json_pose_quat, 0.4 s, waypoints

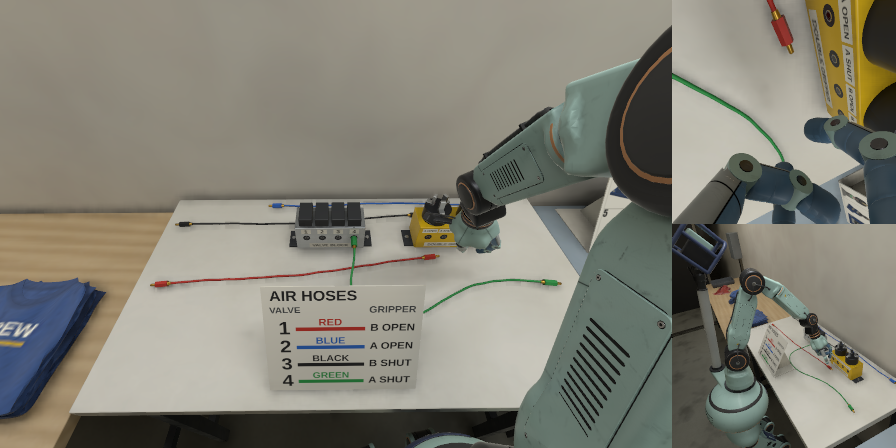R 390 -207 129, 17 -31 -94, 43 -83 35, 38, tips 0 28 102, 23 13 146, -23 13 147. Base. Camera 50 192 670, 66 -15 -74, -22 -98 0
{"arm": {"position": [0.390, -0.207, 0.129], "rotation": [0.172, 0.956, 0.232, 0.049], "gripper": 0.038, "thumb": [0.000, 0.028, 0.102], "index": [0.023, 0.013, 0.146], "middle": [-0.023, 0.013, 0.147]}, "base": [0.000, 0.000, 0.000]}

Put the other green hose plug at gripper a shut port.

{"arm": {"position": [0.339, -0.346, 0.118], "rotation": [0.176, 0.984, 0.026, 0.008], "index": [0.023, 0.013, 0.147]}}
